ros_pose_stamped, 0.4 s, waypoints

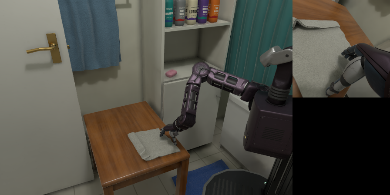R 481 -32 532, 2 -1 -100, 93 -38 3, 81, tips 12 -10 103, 18 89 104, 3 90 105, -10 90 102, -23 87 86. Camera 239 829 1299, 34 -80 -49, -92 -38 -2
pose: {position: {x: 0.4809, y: -0.0316, z: 0.5323}, orientation: {x: 0.829, y: 0.558, z: 0.008, w: 0.011}}
gripper: {position: 0.0806}
thumb: {thumb_x: 0.0122, thumb_y: -0.0103, thumb_z: 0.1032}
index: {index_x: 0.0178, index_y: 0.0891, index_z: 0.1039}
middle: {middle_x: 0.0032, middle_y: 0.0896, middle_z: 0.1054}
ring: {ring_x: -0.0104, ring_y: 0.0899, ring_z: 0.1019}
little: {little_x: -0.0231, little_y: 0.0870, little_z: 0.0862}

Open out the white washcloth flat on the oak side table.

pose: {position: {x: 0.5106, y: -0.0189, z: 0.5521}, orientation: {x: 0.746, y: 0.665, z: 0.023, w: 0.014}}
gripper: {position: 0.0444}
thumb: {thumb_x: 0.0123, thumb_y: 0.0127, thumb_z: 0.1046}
index: {index_x: 0.0177, index_y: 0.0623, index_z: 0.1052}
middle: {middle_x: 0.0033, middle_y: 0.0683, middle_z: 0.1054}
ring: {ring_x: -0.0103, ring_y: 0.0683, ring_z: 0.1021}
little: {little_x: -0.0232, little_y: 0.0685, little_z: 0.0920}
